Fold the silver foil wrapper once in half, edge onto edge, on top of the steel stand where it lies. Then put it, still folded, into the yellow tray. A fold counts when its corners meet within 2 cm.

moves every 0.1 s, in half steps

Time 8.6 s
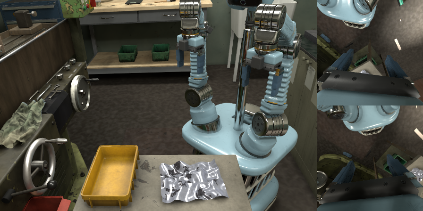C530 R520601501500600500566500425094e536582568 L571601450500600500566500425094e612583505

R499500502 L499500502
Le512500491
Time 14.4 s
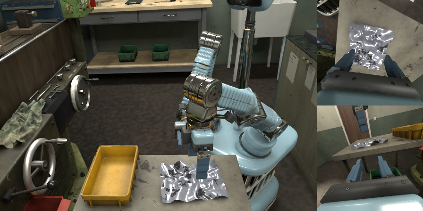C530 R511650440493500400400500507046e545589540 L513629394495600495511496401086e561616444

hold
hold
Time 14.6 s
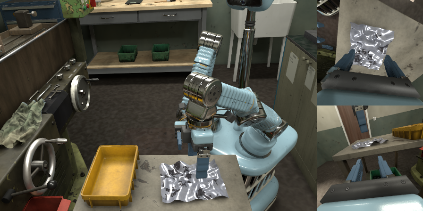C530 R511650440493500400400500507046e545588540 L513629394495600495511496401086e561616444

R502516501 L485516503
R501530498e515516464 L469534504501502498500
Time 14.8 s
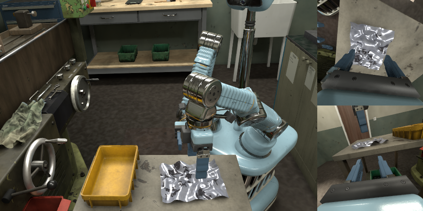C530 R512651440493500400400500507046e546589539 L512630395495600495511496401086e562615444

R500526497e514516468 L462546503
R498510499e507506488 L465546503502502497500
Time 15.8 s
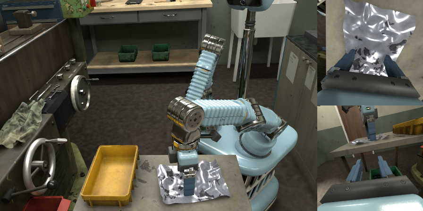C530 R512654439493500400400500507046e547591535 L505645395500600500510500400086e560620441

hold
hold
hold
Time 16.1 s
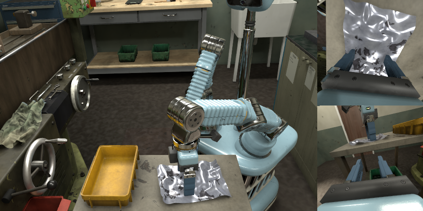C530 R512654439493500400400500507046e547591535 L505645395500600500510500400086e561620441

L498506503501494498508
L498504503501486498500
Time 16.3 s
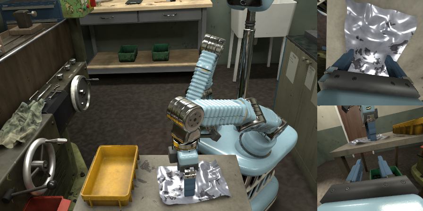C530 R512654439493500400400500507046e547591535 L505645395500600500513500401093e560620441

L499504504500476500500
L501504506500466500500
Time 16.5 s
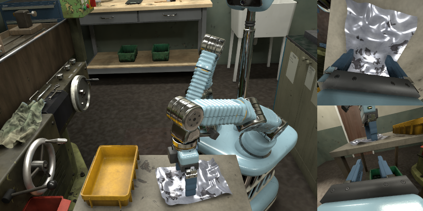C530 R512654439493500400400500507046e547591535 L505645396500600500521500402093e561619442

L503504510500462500500
L500504513500462500500
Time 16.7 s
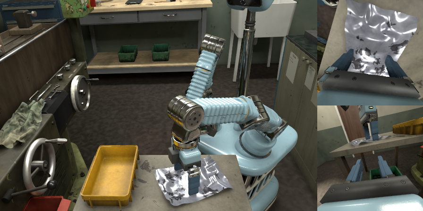C530 R512654439493500400400500507046e547591535 L505645396500600500534500406093e563618441

L502504517500462500500
L502504520501460498500
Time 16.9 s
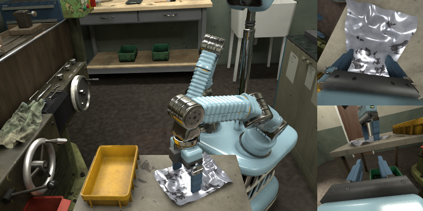C530 R512654439493500400400500507046e547591535 L506645398500600500547500411093e565616442

L503504522500460500500e525472510
L503504525500460500500e527470511
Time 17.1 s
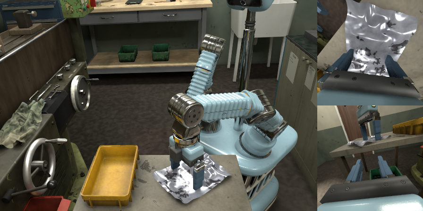C530 R512654439493500400400500507046e547591535 L506645400500600499558500419094e567613442

L505504529500462500500e530470510
L505504529501462498500e527474511
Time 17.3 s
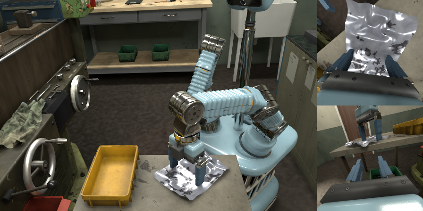C530 R512654439493500400400500507046e547591535 L506645403500600500568500427094e570610444

L507504533500462500500
L506504535500460500500
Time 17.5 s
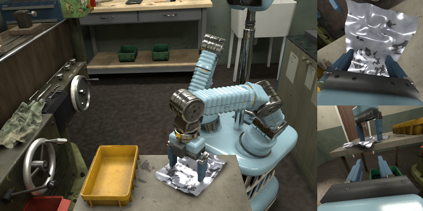C530 R512654439493500400400500507046e547591535 L507645406500600499578500437094e573607445

L506504538500460500500
L506504538503462500500
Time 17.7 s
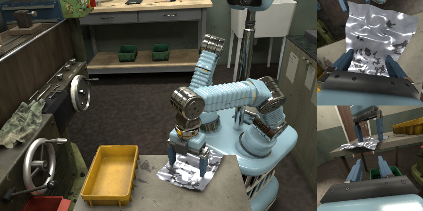C530 R512654439493500400400500507046e547591535 L508645410500600499586500449094e575605447

L508504539503462500500
L507504536500462500500
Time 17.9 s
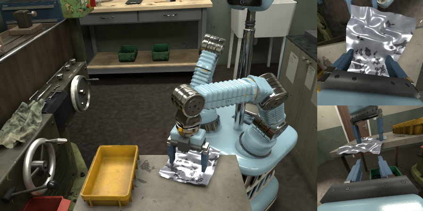C530 R512654439493500400400500507046e547591535 L509645413500600500592500460094e577602448

L507504536500462500500
L507504536500462500500
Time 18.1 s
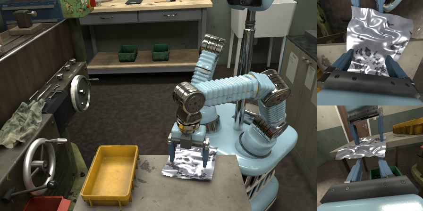C530 R512654439493500400400500507046e547591535 L509645416500600500596500473094e580600450

L507504531500460500500
R500496503 L505504526503464500500
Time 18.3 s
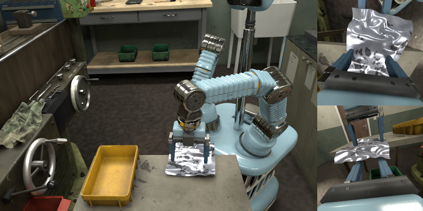C530 R512654439493500400400500507046e547591535 L510645419500600499599500486094e582598452

R500482500 L502504517503476500500
R500466500 L501504508
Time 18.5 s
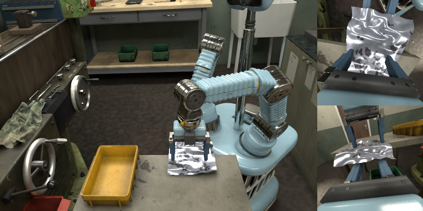C530 R512652439493500400400500507046e547590536 L510645420500600500600500493094e582598453

R498454499
R500452497 L500504503500500500500
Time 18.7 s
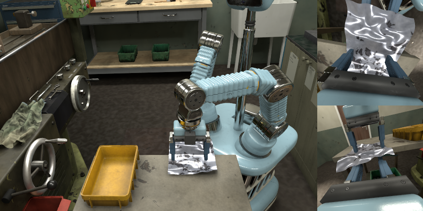C530 R512647439493500400400500507046e546588540 L510645421500600500600500493094e582597453

R499448492
R499446489
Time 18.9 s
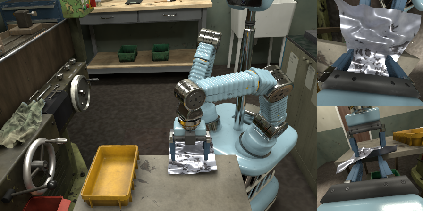C530 R512642438493500400400500507046e545587544 L510645421500600500600500493094e582597453

R497448485
R499456482
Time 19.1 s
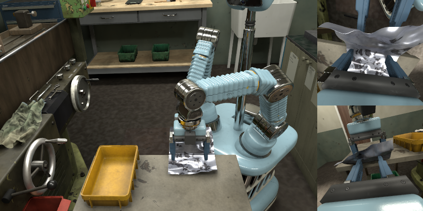C530 R511637436493500400400500507046e544586548 L510645421500600500600500493094e582597453

R497462478
R498466476
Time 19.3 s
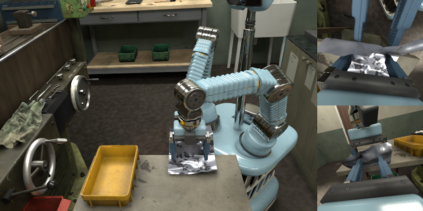C530 R511634433493500400400500507046e543585549 L510645421500600500600500493094e582597453

R498474476
R499480479
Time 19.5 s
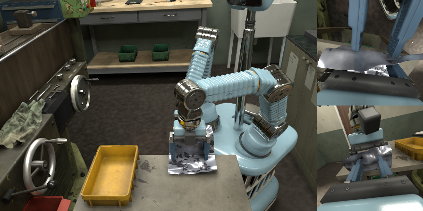C530 R511631431493500400400500507046e543585549 L510645421500600500600500493094e582597453

R499484494e507500501
R500484510 L499500502
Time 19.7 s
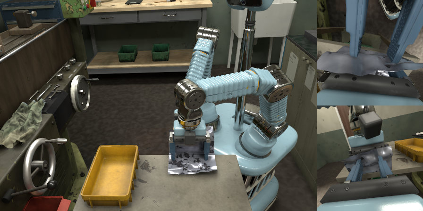C530 R511629430493500400400500507046e544585548 L510645421500600500600500493094e582597453

R501486518 L498486499
R498486519 L499472492
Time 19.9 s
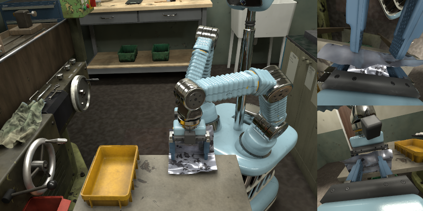C530 R511628432493500400400500507046e544585551 L510643420500600500600500493094e582598453

R499486514 L499464472
R501488506 L496472449
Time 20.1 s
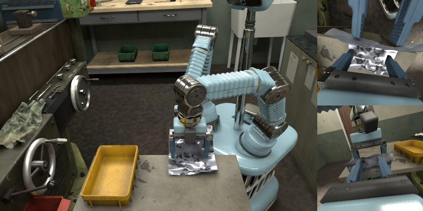C530 R511627433493500400400500507046e543584553 L510640417500600500600500493094e580599452

R500492497 L495486431
R498494493 L495500428
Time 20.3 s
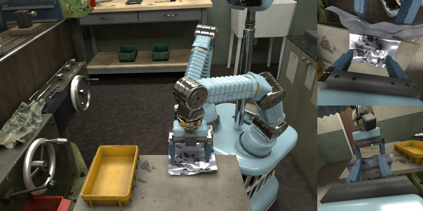C530 R511626432493500400400500507046e543584553 L510639409500600501600500493094e576602450

R499498482 L496524446
R499498466 L498542470
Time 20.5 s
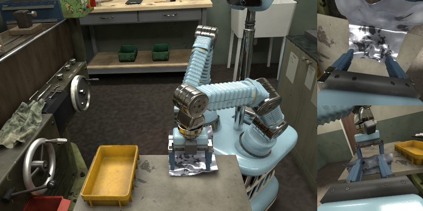C530 R511626430493500400400500507046e543584552 L509642404500600501600500493094e572606447

R499498456 L500534490
R497500452 L500514497
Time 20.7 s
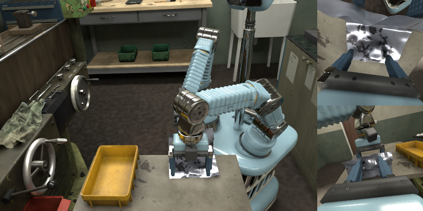C530 R511626425493500400400500507046e544586547 L509645403500600500600500493094e573606446

R497502455 L499504502
R496506459
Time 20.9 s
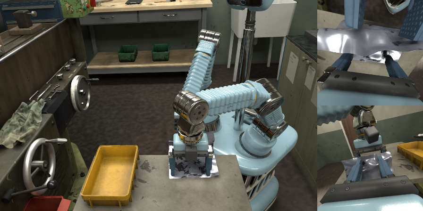C530 R511626421493500400400500507046e545587543 L509645403500600500600500493094e573606446

R495510461
R496512459 L499502502
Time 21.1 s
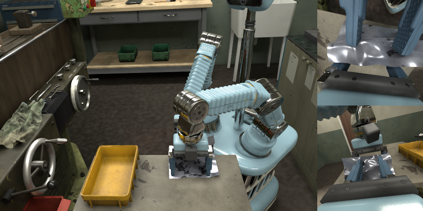C530 R510628416493500400400500507046e545589538 L509645403500600500600500493094e573606446

R499512466 L498498499
R497508478 L499490494497500500500
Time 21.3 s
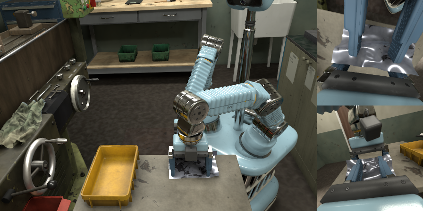C530 R510629412493500400400500507046e545591534 L509645403500600500600500493094e573606446

R500504487 L499472484492500501500
R499506492 L498456476484500501500
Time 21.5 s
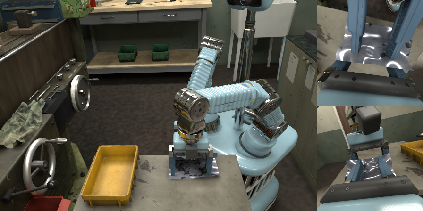C530 R510630411493500400400500507046e545592533 L509641401500600496600500493094e572606446

R497514490 L496450472479500501500
R498522486 L498452473476500502500
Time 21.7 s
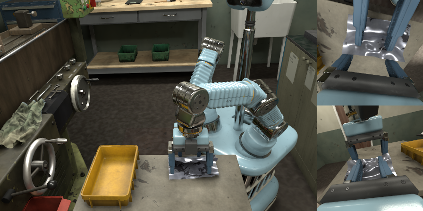C530 R509632409493500400400500507046e546593531 L509637398499599489600500493094e570607447

R499528484 L498452476473500502500
R500532487 L499456479473500502500
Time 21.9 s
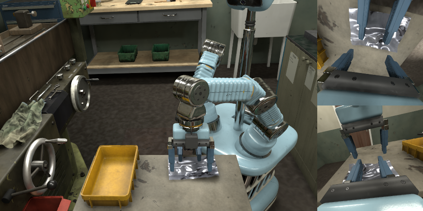C530 R509635407493500400400500507046e546594528 L509632395499598480600500493094e569606449

R499534492 L499458484473500502500
R502532494e512520474 L500458487473500502500
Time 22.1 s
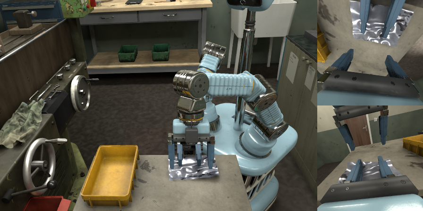C530 R509639406493500400400500507046e546596525 L509628393498596471600500493094e570604451

R501524498 L499460492474500500500
R500514500 L498464493474500500500
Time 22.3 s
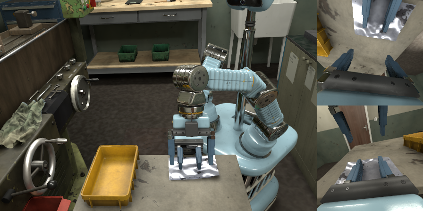C530 R509641406493500400400500507046e548598523 L508624392498593463600500493094e571602453

L498478496
hold
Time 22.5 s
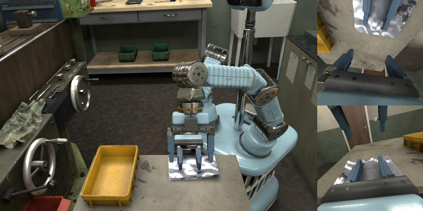C530 R509641406493500400400500507046e548598523 L508622392497591458600500493094e572601454

hold
hold
L500498503
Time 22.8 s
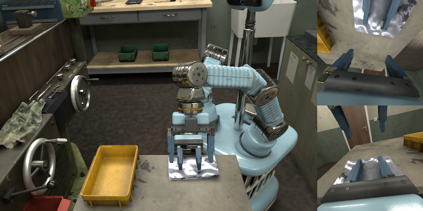C530 R509641406493500400400500507046e547598523 L508623391497591458600500493094e572601454

R500502513 L501498506498494503460
R501502534 L500496510495482509460
